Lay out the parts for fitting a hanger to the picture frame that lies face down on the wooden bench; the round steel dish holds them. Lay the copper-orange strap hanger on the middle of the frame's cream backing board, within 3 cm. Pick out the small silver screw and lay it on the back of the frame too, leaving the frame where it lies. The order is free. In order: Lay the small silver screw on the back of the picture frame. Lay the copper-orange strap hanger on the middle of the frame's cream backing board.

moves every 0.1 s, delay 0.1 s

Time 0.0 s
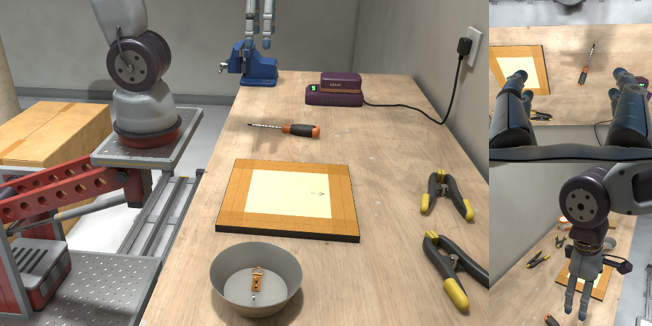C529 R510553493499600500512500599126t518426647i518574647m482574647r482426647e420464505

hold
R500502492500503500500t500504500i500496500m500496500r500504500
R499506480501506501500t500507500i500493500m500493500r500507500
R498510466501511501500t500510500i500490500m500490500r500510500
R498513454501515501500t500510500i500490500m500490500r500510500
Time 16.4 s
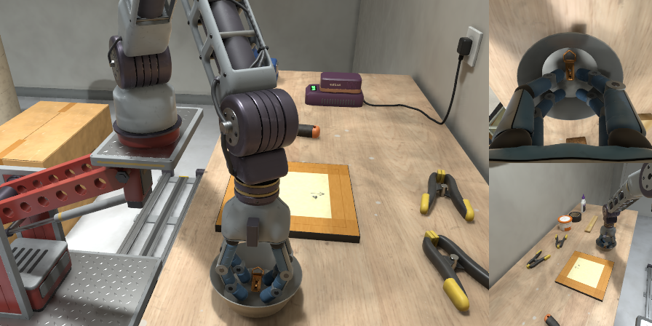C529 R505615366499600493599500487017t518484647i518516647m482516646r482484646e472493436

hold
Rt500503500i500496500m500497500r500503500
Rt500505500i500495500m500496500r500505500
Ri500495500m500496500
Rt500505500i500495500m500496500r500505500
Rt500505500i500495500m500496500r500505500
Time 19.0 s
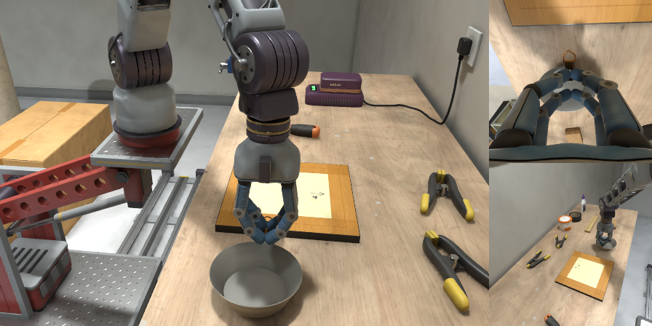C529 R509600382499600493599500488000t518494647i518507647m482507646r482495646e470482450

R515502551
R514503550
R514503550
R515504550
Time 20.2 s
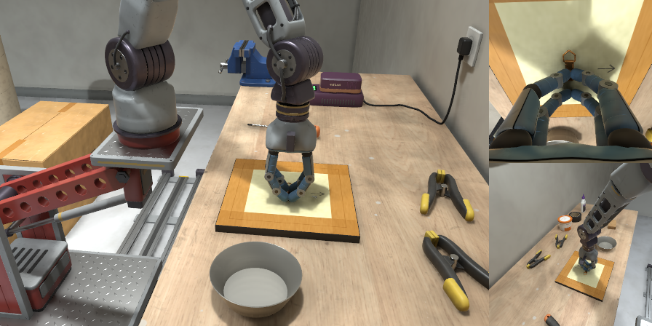C529 R522612425499600493599500488000t518494647i518507647m482507646r482495646e477476469

R500500500
Ri500493497r500505498
Rt500498499i500499498m500501499r500499499
Rt500487500i500511499m500512500r500487500
Rt500480500i500519500m500519501r500479501
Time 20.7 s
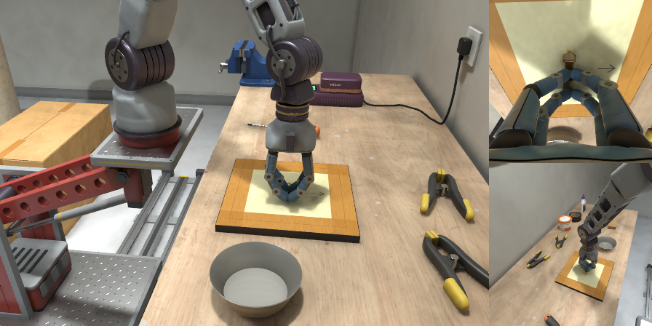C529 R522612425499600493599500487000t518493646i518507647m482508646r482494646e477476468

Rt500482501i500519501m500518501r500480501
Rt500490500
hold
hold
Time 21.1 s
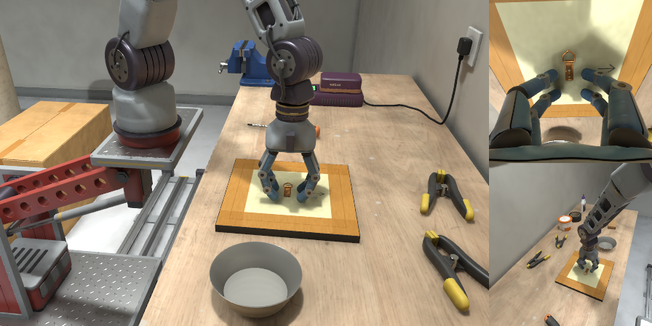C529 R522612425499600493599500488037t518473647i518526647m482526647r482474647e477476468

Ri500501500
hold
R500499500
R500494500
R500486500
R499475500
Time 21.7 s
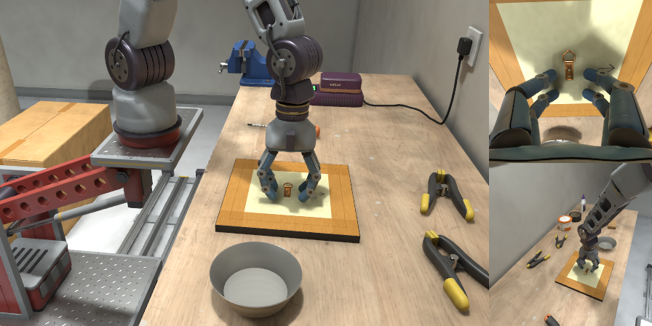C529 R522611425499600493599500487039t518472646i518528647m482528647r482472647e477475469

R498466500
R496459501
R494457501
R492458501
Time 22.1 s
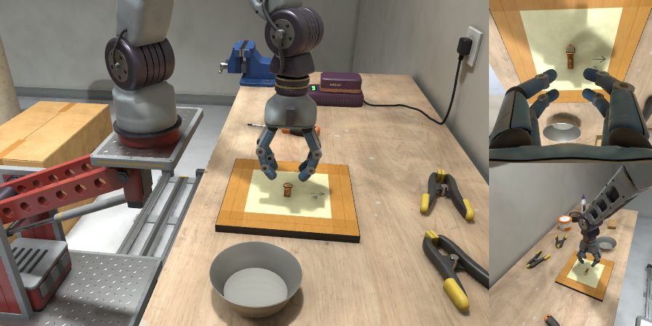C529 R521598425499600493599500488039t518472646i518528647m482528647r482472647e469470475

R491462501
R492470501
R495480500
R498490500
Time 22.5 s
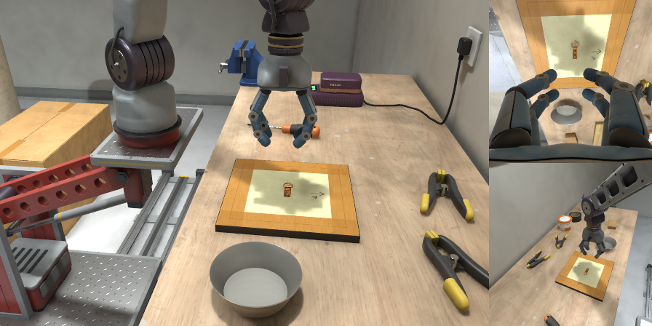C529 R518583425499600493599500487039t518472646i518528647m482528647r482472647e460466483

hold
R500500500
hold
hold
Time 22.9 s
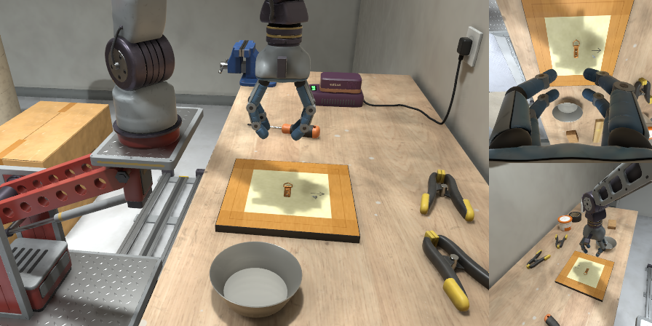C529 R517579425499600493599500487039t518472646i518528647m482528647r482472647e458466484

hold
hold
hold
hold
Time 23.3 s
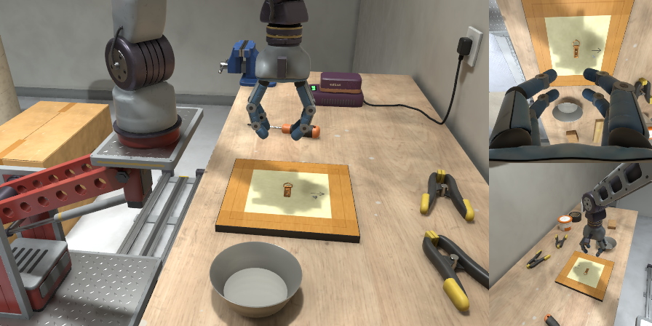C529 R517579425499600493599500487039t518472646i518528647m482528647r482472647e459466484

hold
hold
hold
hold
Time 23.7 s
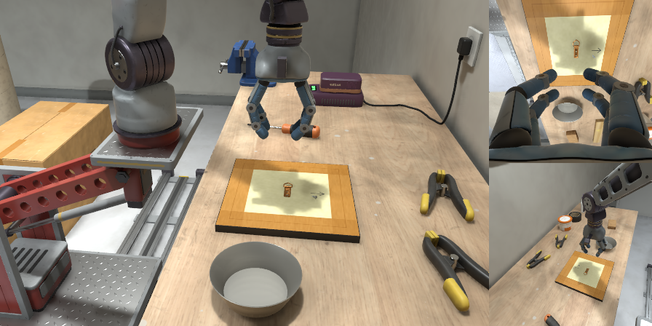C529 R517579425499600493599500487039t518472646i518528647m482528647r482472647e459466484

done
